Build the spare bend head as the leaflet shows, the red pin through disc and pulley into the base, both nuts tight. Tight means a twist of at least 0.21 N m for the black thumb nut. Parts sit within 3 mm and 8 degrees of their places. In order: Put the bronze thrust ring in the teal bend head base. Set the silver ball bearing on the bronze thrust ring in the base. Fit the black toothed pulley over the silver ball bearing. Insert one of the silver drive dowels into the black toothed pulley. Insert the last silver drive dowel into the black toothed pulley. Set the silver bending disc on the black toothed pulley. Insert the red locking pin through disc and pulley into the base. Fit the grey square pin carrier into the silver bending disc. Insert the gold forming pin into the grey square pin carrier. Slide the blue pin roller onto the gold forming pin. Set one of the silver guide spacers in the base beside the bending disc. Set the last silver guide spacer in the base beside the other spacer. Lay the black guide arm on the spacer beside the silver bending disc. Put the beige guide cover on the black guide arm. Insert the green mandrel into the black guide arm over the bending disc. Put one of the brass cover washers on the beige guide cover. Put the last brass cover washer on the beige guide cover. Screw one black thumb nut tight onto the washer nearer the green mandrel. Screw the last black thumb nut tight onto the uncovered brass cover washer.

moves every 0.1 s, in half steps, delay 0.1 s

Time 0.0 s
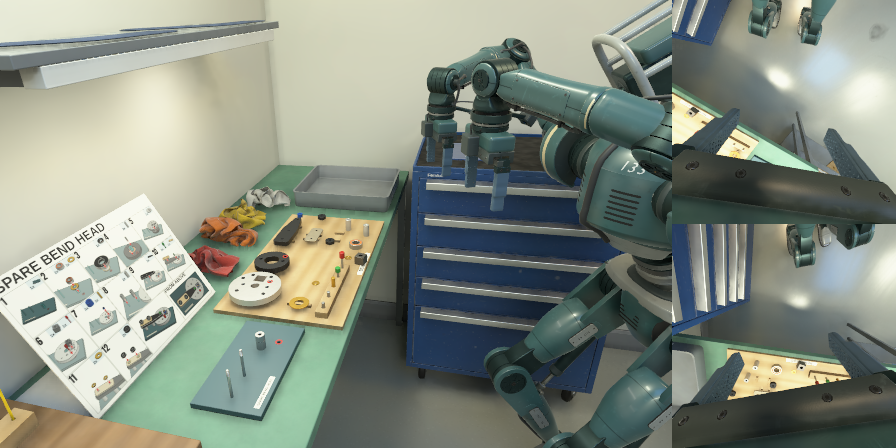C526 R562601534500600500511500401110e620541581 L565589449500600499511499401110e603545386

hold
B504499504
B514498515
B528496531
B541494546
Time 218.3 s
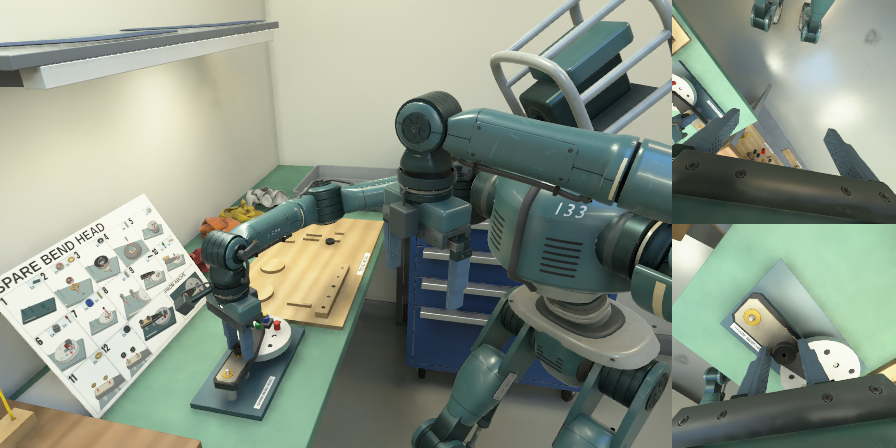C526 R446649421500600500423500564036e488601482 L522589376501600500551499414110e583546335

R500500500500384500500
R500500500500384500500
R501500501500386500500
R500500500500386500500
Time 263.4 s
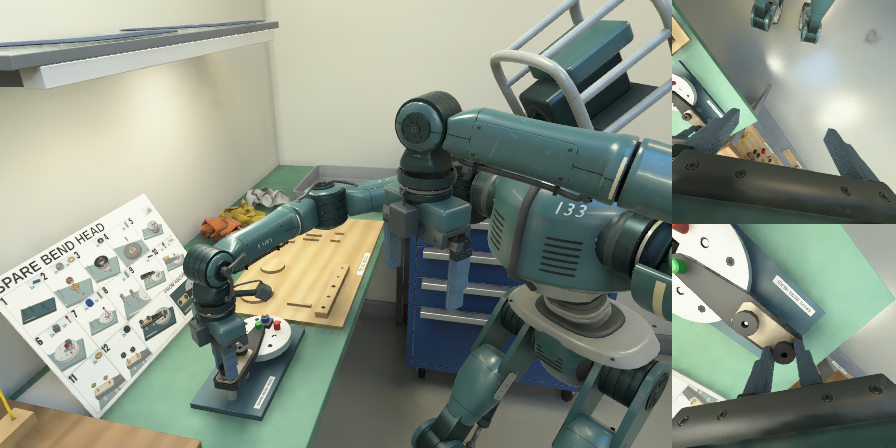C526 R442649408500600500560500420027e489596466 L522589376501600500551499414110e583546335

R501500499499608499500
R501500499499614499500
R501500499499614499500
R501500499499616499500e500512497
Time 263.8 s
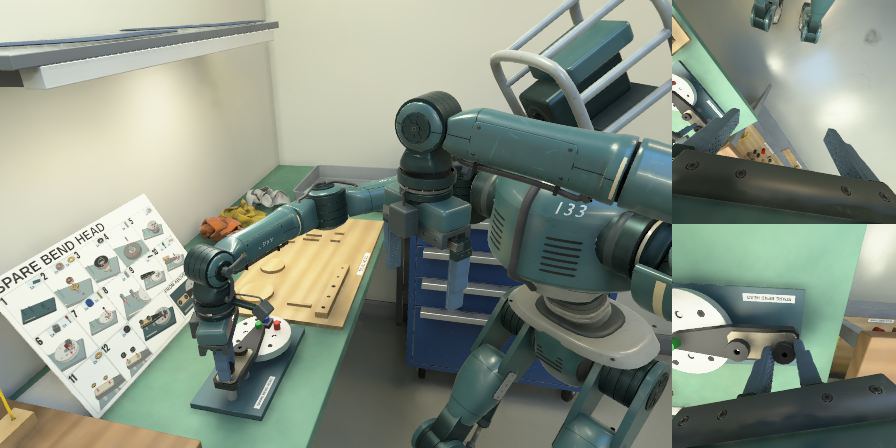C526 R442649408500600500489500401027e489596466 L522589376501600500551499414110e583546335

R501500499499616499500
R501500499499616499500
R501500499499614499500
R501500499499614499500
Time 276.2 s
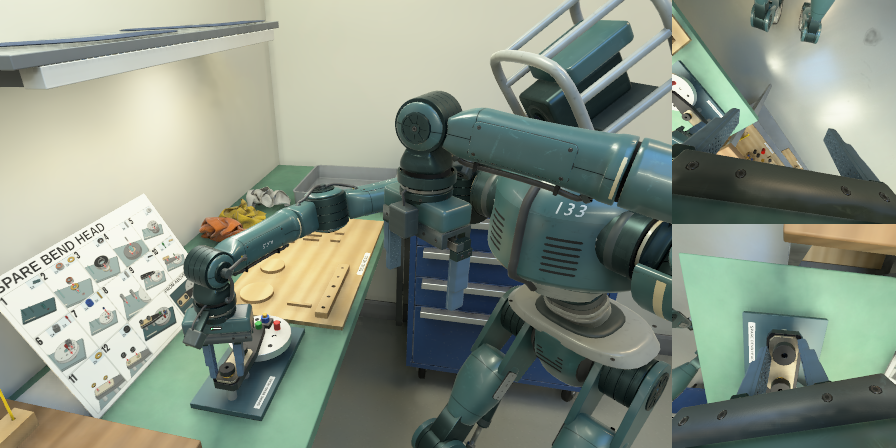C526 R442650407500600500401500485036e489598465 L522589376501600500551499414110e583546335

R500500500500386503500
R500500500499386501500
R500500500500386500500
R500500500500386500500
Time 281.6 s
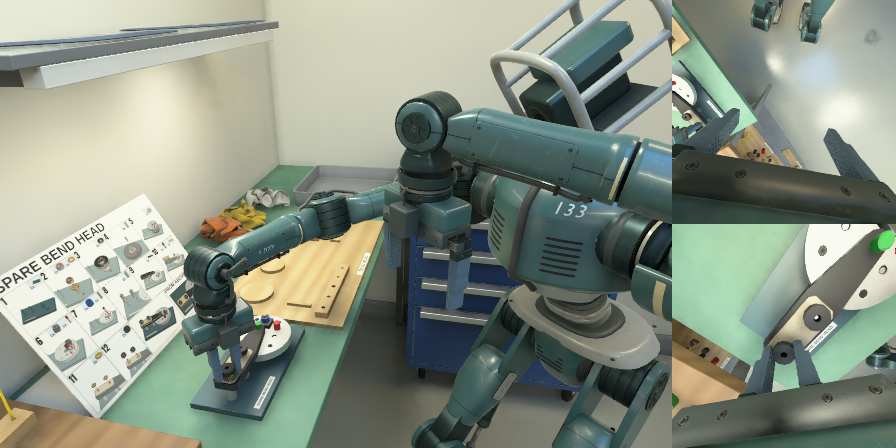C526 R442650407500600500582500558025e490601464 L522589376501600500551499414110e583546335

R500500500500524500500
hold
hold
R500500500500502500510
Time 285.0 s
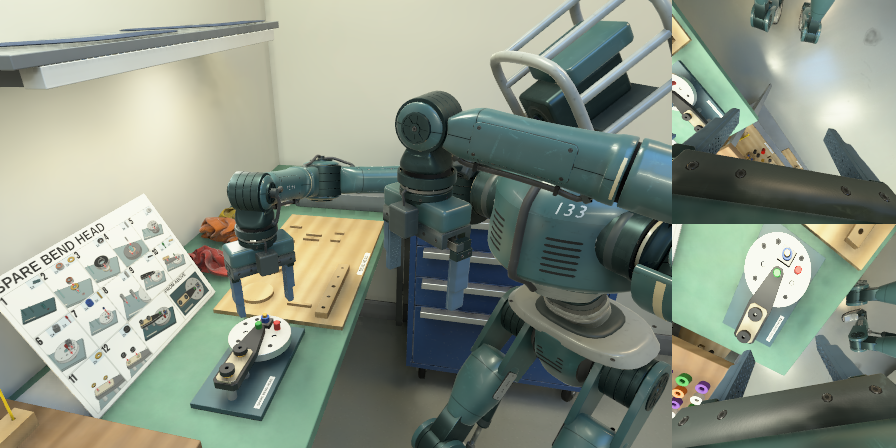C526 R460623419500600500588500547080e487589485 L522589376501600500551499414110e583546335

done
